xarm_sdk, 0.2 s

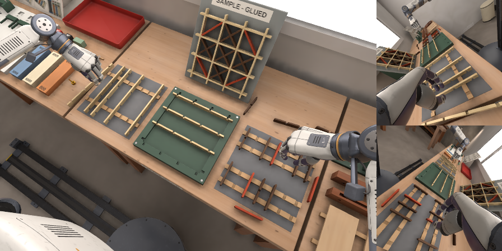R 554 -308 138, -1 0 -100, 0 100 0, 7, tips 15 31 124, 16 62 125, 6 44 74, -10 40 66, -21 39 59. L 518 419 68, 1 -8 -100, -7 99 -8, 14, tips 15 -32 124, 24 -61 126, 6 -62 125, -10 -40 66, -21 -39 60. Camera 262 -196 740, 36 27 -89, 52 -85 -5
right.set_servo_cartesian([553.7, -308.4, 137.7, 179.9, -0.3, -179.7])
right.set_gripper_position(59)
right.move_thumb(15.0, 31.3, 124.4)
right.move_index(15.5, 62.0, 125.3)
right.move_middle(6.2, 43.9, 74.3)
right.move_ring(-10.0, 40.1, 66.3)
right.move_little(-21.0, 39.1, 59.3)
left.set_servo_cartesian([517.9, 419.4, 68.1, -175.1, 0.2, -175.8])
left.set_gripper_position(128)
left.move_thumb(14.9, -32.1, 124.0)
left.move_index(23.8, -61.4, 125.6)
left.move_middle(5.8, -61.6, 125.1)
left.move_ring(-9.6, -40.5, 66.0)
left.move_little(-21.3, -38.7, 59.7)

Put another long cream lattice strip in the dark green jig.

right.set_servo_cartesian([554.0, -308.3, 137.8, 179.9, -0.3, -179.7])
right.set_gripper_position(62)
right.move_thumb(14.9, 31.8, 124.9)
right.move_index(15.0, 62.1, 125.1)
right.move_middle(6.1, 43.8, 74.2)
right.move_ring(-10.1, 40.4, 66.2)
right.move_little(-21.4, 38.9, 59.7)
left.set_servo_cartesian([518.4, 458.2, 60.1, -175.5, -0.1, -183.3])
left.set_gripper_position(129)
left.move_thumb(15.0, -31.6, 123.9)
left.move_middle(5.7, -61.7, 125.0)
left.move_ring(-9.7, -40.5, 66.1)
left.move_little(-21.1, -38.7, 59.8)
